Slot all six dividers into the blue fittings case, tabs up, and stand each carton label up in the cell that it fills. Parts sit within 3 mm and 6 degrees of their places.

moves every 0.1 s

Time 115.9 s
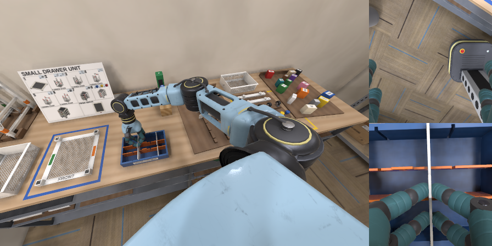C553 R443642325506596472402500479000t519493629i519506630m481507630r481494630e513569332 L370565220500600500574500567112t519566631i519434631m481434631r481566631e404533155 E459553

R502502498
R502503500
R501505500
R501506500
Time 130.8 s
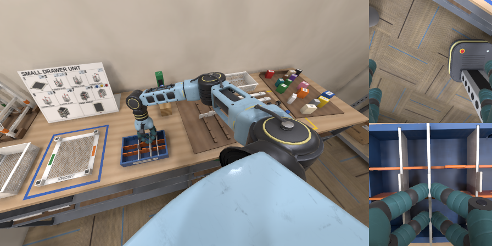C553 R457640329506596472402500478000t518493630i519506630m481506630r481493631e528568338 L370565220500600500574500567112t519566631i519434631m481434631r481566631e404533155 E459553

R503501501
R503502499
R503502497
R502502496
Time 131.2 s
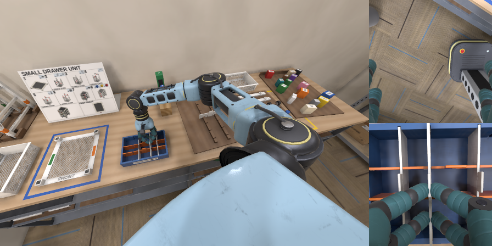C553 R458641329506596472402500478000t519493630i519506630m481506630r481493631e528568338 L370565220500600500574500567112t519566631i519434631m481434631r481566631e404532155 E459553

R502503498
R501504500
R501506501
R501507501
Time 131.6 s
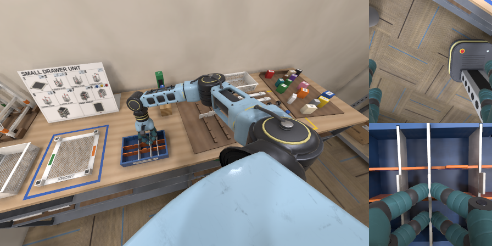C553 R457642329506596472402500478000t518493630i519506630m481506630r481493631e528569338 L370565220500600500574500567112t519566631i519434631m481434631r481566631e404533155 E459553

R502507501
R502506501
hold
R502501500
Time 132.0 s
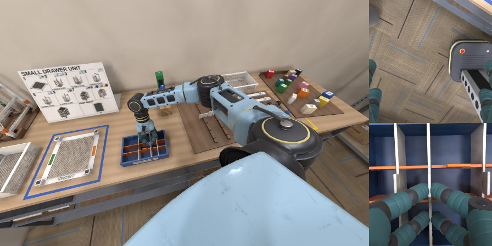C553 R457644329506596472402500478000t518493630i519506630m481506630r481493631e528570337 L370565220500600500574500567112t519566631i519434631m481434631r481566631e404533155 E459553

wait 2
Rt500508497i500486493m500486493r500515493
Rt500501500i500499500m500499500r500501500
Rt500498500i500502500m500502500r500498500
Rt500496500i500504500m500504500r500496500
Rt500496499i500503499r500496499
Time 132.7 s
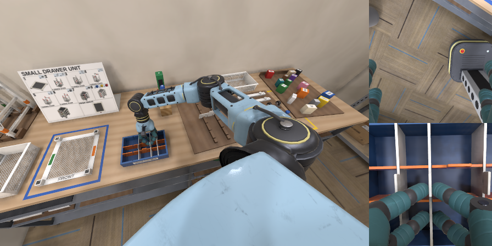C553 R458644329506596472402500478002t518491630i519509631m481509631r481491631e528570337 L370565220500600500574500567112t519566631i519434631m481434631r481566631e404533155 E459553

Rt500497500
Rt500499500i500503500m500502500r500497500
Rt500499500i500503500m500502500
Rt500499500m500503500
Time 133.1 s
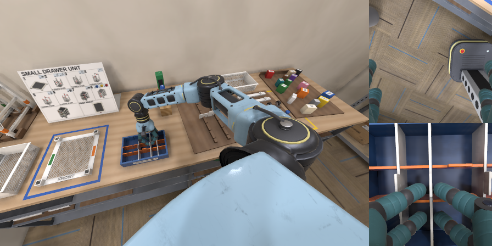C553 R458644329506596472402500478008t518488630i519512631m481512631r481488631e528570337 L370565220500600500574500567112t519566631i519434631m481434631r481566631e404533155 E459553

Rt500498500i500502500r500498500
R501499500t500499501
R501498500t500499501
R501493500
R501483500e500490503
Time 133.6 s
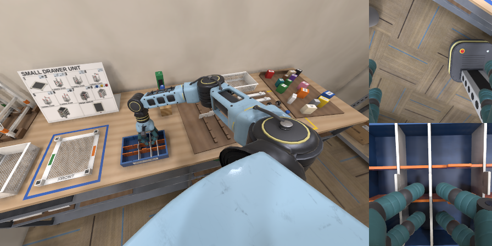C553 R458644329506596472402500478012t518486631i519514631m481514631r481486631e528570337 L370565220500600500574500567112t519566631i519434631m481434631r481566631e404533155 E459553

R508473504500495500500
R523464512500487500500
R540465522500477500500
R554474531499469500500
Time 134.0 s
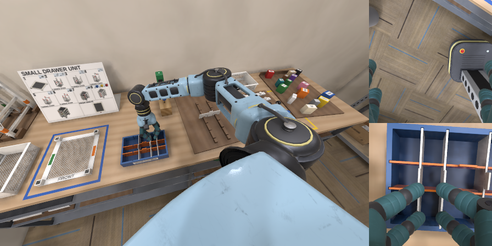C553 R463633333509596473406500466012t518486631i519514631m481514631r481486631e533564340 L370565220501600500574499567112t519566631i519434631m481434631r481566631e404533155 E459553

R563485537499464499500
R568493540500461499500e541489503
R570497540500460499500e542488501
R570499539500459499500e541488499
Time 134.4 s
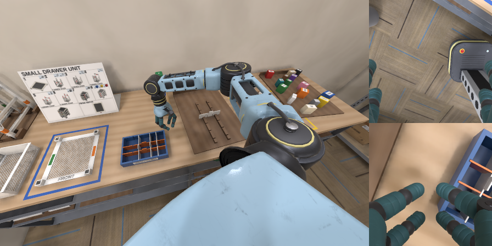C553 R485630346519596480429499430012t518486631i519514631m481514631r481486631e548560341 L370565220500600500574500567112t519566631i519434631m481434631r481566631e404533155 E459553

R570500539500459499500
R570500540500459499500
R571500540500460499500
R571500540501460499500
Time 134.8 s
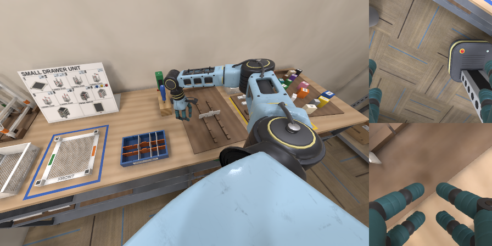C553 R508630360526596490468499405012t518486631i519514631m481514631r481486631e563557339 L370565220500600500574500567112t519566631i519434631m481434631r481566631e404533155 E459553

R570500538501460499500
R568501537501461499500
R560501533501465498500
R548502526501473498500
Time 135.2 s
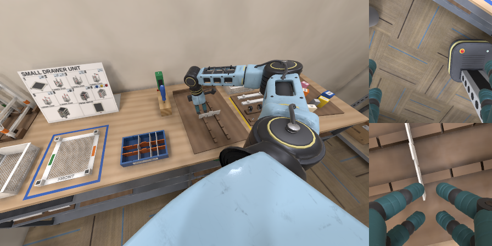C553 R530630373528596503512500401012t518486631i519514631m481514631r481486631e578556334 L370565220500600500574500567112t519566631i519434631m481434631r481566631e404533155 E459553

R532503517501482499500
R518502509501490499500
hold
hold
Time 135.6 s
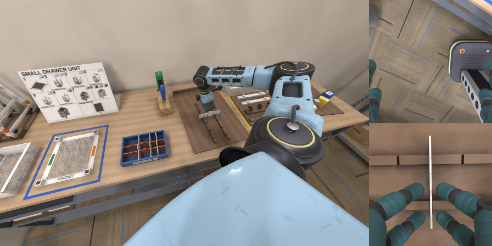C553 R538631378528596508528500404012t518486631i519514631m481514631r481486631e582555331 L370565220500600500574500567112t519566631i519434631m481434631r481566631e404533155 E459553

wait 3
R500500499
R499500498
hold
hold
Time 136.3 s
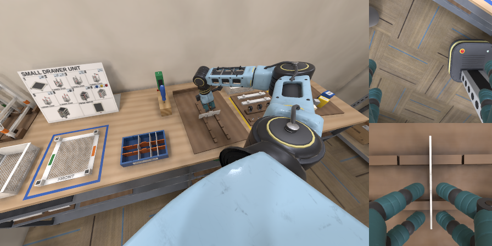C553 R538631377528596509529500404012t518486631i519514631m481514631r481486631e582555331 L370565220500600500574500567112t519566631i519434631m481434631r481566631e404533155 E459553

hold
R501511499
R501523499
R501530499
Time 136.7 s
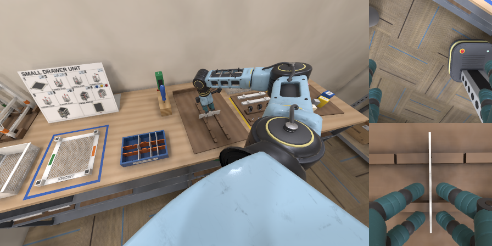C553 R538635377528596508528500404012t518486631i519514631m481514631r481486631e581556331 L370565220500600500574500567112t519566631i519434631m481434631r481566631e404533155 E459553

R501529499
R500520499
R501510499500500501500
hold
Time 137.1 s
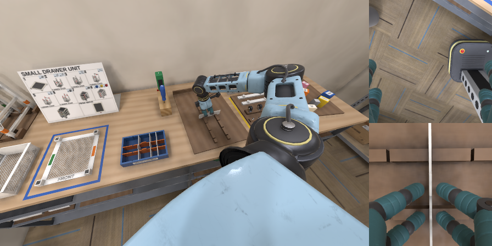C553 R538642377528596508529500404012t518486631i519514631m481514631r481486631e579558332 L370565220500600500574500567112t519566631i519434631m481434631r481566631e404533155 E459553

hold
hold
hold
Rt500505500i500496500m500496500r500504500
hold
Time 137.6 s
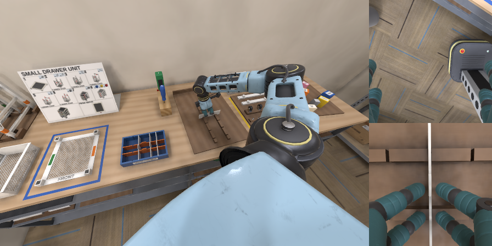C553 R538642377527596508529500404008t518488631i519512631m481513631r481487631e580558332 L370565220500600500574500567112t519566631i519434631m481434631r481566631e404533155 E459553

Rt500505500i500496500m500496500
Rt500505500i500496500m500496500r500504500
Rt500505500i500496500m500496500r500504500
Ri500496500m500496500
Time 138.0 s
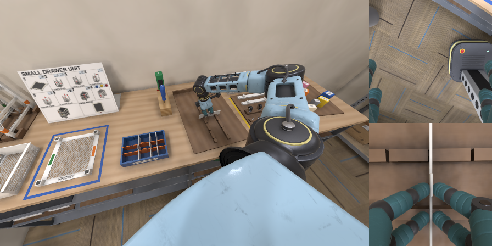C553 R538642377527596508529500404001t518493631i519509631m481509631r481491631e580558332 L370565220500600500574500567112t519566631i519434631m481434631r481566631e404533155 E459553

Rt500500499i500501500m500501500r500504500
Rt500504498i500495498m500495498r500504499
R500493499t500511494i500484492m500485492r500513493
R499480499t500517491i500475486m500475486r500521487
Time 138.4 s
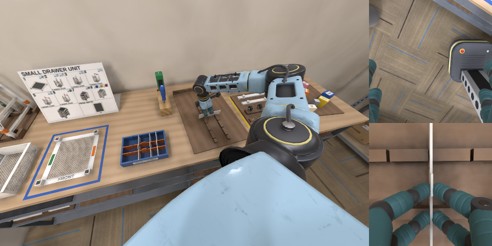C553 R538641377527596508529500404000t518494631i519508631m481508631r481493630e580558332 L370565220500600500574500567112t519566631i519434631m481434631r481566631e404533155 E459553

R489468494500505500500t500518490i500473484m500474484r500524485
R470462484500514500500t500517491m500475485e490492507
R450466474500523500500e474494515
R435476467500529499500
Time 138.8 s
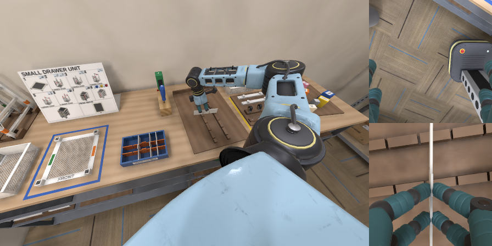C553 R527629372528596504512501401000t518495630i519508631m481507630r481494630e577555334 L370565220500600500574500567112t519566631i519434631m481434631r481566631e404533155 E459553

R427488463499533499500
R424495461499535499500
R424498460499535500500
R424499459500535500500e440507511
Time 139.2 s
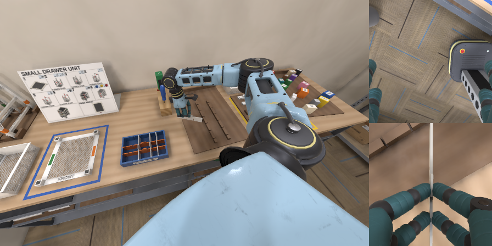C553 R502627359528596492472500404000t518495630i519508631m481507630r481494630e560557340 L370565220500600500574500567112t519566631i519434631m481434631r481566631e404533155 E459553

R423500458500535501500e438506507
R423500458500536501500
R423500459500536501500
R424499459499536501500
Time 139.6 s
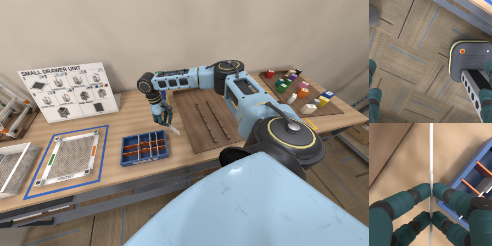C553 R479627347524596483440501420000t518495630i519508631m481507630r481494630e540560342 L370565220500600500574500567112t519566631i519434631m481434631r481566631e404533155 E459553

R424500459499536501500
R424500459500535501500e441508483
R425502459500535501500e441506479
R427506460500534501500
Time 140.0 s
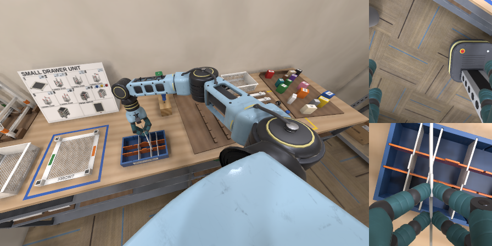C553 R450628331514595474411501455000t518495630i519508631m481507630r481494630e520563336 L370565220500600500574500567112t519566631i519434631m481434631r481566631e404533155 E459553

R439512466500529501500
R458518476500520502500
R477518486501512502500
R491512494
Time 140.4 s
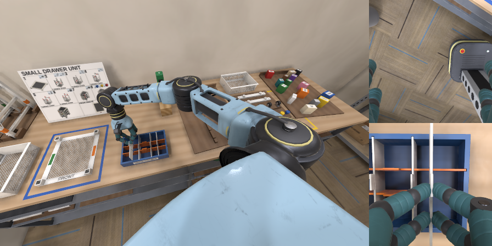C553 R437632324508595471403501475000t518495630i519508631m481507630r481494630e507566329 L371565220500600500574500567112t519566631i519434631m481434631r481566631e405533155 E459553

R498506498
hold
hold
hold
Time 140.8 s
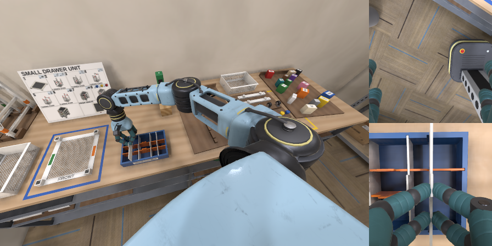C553 R435634323507596472403500477000t518495630i519508631m481507630r481494630e507567328 L371565220500600500574500567112t519566631i519434631m481434631r481566631e404533155 E459553

hold
R502501500499499502500
R503504501498499504500
R504504501498499504500
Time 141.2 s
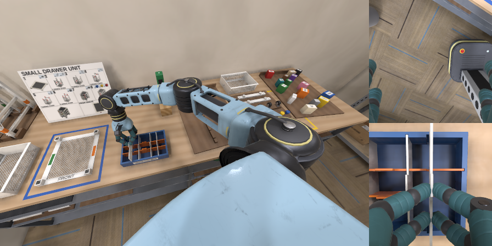C553 R436635323505596471403497476000t518495630i519508631m481507630r481494630e508567329 L371565220500600500574500567112t519566631i519434631m481434631r481566631e404533155 E459553

R505503501
R506502501499499501500t500516492i500474484
R506503501
R505503502
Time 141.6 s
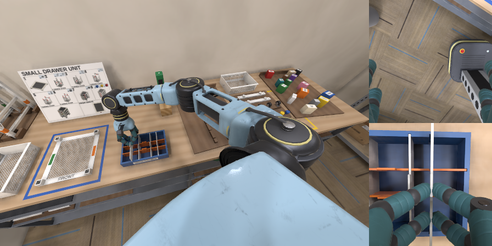C553 R437635324503595470403495475000t518495630i519508631m481507630r481494630e509568330 L370565220500600500574500567112t519566631i519434631m481434631r481566631e404533155 E459553

R503503503
R500503503
R497503503
R496503502500502500500
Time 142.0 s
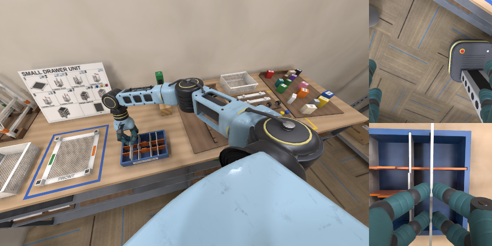C553 R436635325503595470403496475000t519495630i519508631m481507630r481494630e508568330 L370565220500600500574500567112t519566631i519434631m481434631r481566631e404532156 E459553

R496504501500503500500
hold
R502504501500500500500
R505504502501497500500
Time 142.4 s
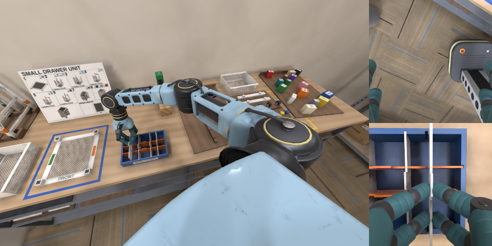C553 R435635325503595470403495477000t519495630i519508631m481507630r481494630e508568329 L370565220500600500574500567112t519566631i519434631m481434631r481566631e404532156 E459553

R507504502501496500500
R506505501
R504506499
R501506497501501500500
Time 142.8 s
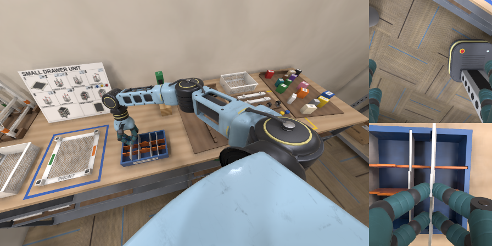C553 R436635325503596471404495474000t519495630i519507630m481507630r481494630e509568330 L370565220500600500574500567112t519566631i519434631m481434631r481566631e404532156 E459553

R501506497501502500500
R501500501500500500500
R502500501
hold
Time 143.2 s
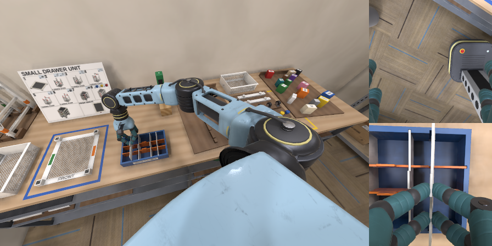C553 R436635325503596471403495474000t519495631i519507630m481507630r481494630e509568330 L370565220500600500574500567112t519566631i519434631m481434631r481566631e404532155 E459553

hold
hold
hold
R502496499
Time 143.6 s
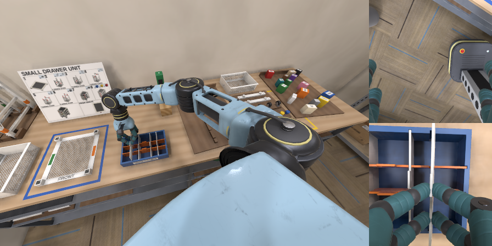C553 R436635325503596471404495474000t519495631i519507630m481507630r481494630e509568330 L371565220500600500574500567112t519566631i519434631m481434631r481566631e404533155 E459553

R502492498500501499500
R502491498
hold
hold
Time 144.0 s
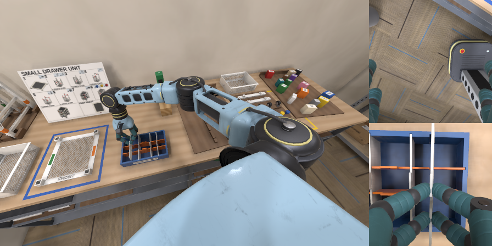C553 R436633324504596471403496475000t519494631i519507630m481507630r481494630e510567330 L371565220500600500574500567112t519566631i519434631m481434631r481566631e404533155 E459553

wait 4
R502499500
hold
hold
R502500500500500498500
R503501500502499494500
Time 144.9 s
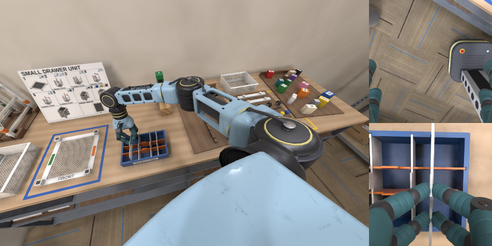C553 R437633324505595471403497475000t519494631i519507630m481507630r481494630e509567330 L371565220500600500574500567112t519566631i519434631m481434631r481566631e404533155 E459553

R502503500501499493500
R502504500499499494500
R502506501497500497500
R502506501496500498500
